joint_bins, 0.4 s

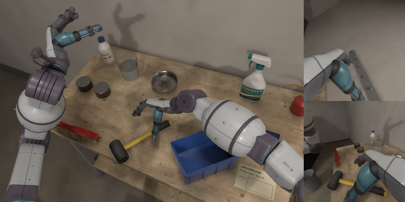R joints 123 29 -98 96 129 -43 4, 645 154 159, -52 32 -80, 52 86 0, 119, tips 21 -14 152, 34 130 154, 9 130 155. L joints 87 45 -14 132 10 -93 129, 698 337 586, 94 -32 9, -32 -95 -2, 119, tips 21 14 152, 30 -130 154, 6 -130 154. Torso joints 430. Camera 245 -190 968, 50 36 -78, 45 -89 -12

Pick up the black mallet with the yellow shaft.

125 124 127 126 126 130 128 250 128 131 129 128 123 129 128 125 128 128 128 128 128 128 129 128 255 128 128 128 128 128 128 128 128 128 128
